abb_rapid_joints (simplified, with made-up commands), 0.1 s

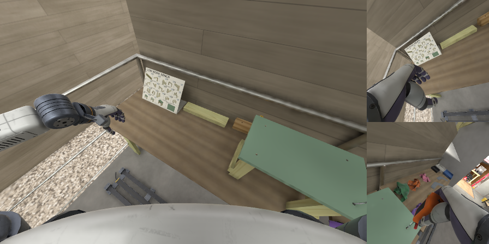R joints 73 140 -73 139 57 -90 109, 164 -616 516, 10 -17 -98, -24 -96 15, 37, tips 13 13 128, 20 66 127, -1 66 130, -10 41 57, -22 41 52. L joints 62 83 -67 134 60 -59 42, 444 288 412, 0 0 -100, -97 26 0, 54, tips 15 -13 125, 21 -81 126, 4 -82 125, -13 -81 122, -27 -84 109. Torso joints 900. Base. Head 0 52. Camera 125 -1 845, 62 0 -79, 0 -100 0
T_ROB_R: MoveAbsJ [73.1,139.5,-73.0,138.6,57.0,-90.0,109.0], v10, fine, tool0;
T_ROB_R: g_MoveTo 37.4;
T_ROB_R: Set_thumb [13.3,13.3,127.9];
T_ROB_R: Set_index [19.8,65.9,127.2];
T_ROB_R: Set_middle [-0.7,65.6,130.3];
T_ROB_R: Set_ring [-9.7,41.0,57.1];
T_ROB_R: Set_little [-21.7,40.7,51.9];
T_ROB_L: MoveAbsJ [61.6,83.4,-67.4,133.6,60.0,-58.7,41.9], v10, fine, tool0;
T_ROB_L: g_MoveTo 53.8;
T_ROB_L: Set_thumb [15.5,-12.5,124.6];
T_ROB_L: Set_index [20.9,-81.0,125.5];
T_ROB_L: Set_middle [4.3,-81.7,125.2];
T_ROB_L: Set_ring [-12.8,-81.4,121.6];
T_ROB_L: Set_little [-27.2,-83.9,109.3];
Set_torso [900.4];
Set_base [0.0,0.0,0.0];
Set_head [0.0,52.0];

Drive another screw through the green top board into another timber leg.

T_ROB_R: MoveAbsJ [73.0,139.5,-73.0,138.6,57.0,-90.0,109.1], v10, fine, tool0;
T_ROB_R: g_MoveTo 22.5;
T_ROB_R: Set_thumb [14.5,37.7,126.7];
T_ROB_R: Set_index [19.9,47.7,122.3];
T_ROB_R: Set_middle [2.4,50.2,124.8];
T_ROB_R: Set_ring [-10.6,41.3,57.5];
T_ROB_R: Set_little [-21.4,40.7,51.8];
T_ROB_L: MoveAbsJ [61.6,83.5,-67.4,133.6,60.0,-58.6,41.8], v10, fine, tool0;
T_ROB_L: g_MoveTo 53.6;
T_ROB_L: Set_thumb [16.1,-12.4,124.7];
T_ROB_L: Set_index [21.7,-80.5,125.6];
T_ROB_L: Set_ring [-12.8,-81.3,121.6];
T_ROB_L: Set_little [-27.3,-83.8,109.4];
Set_head [-0.2,52.0];
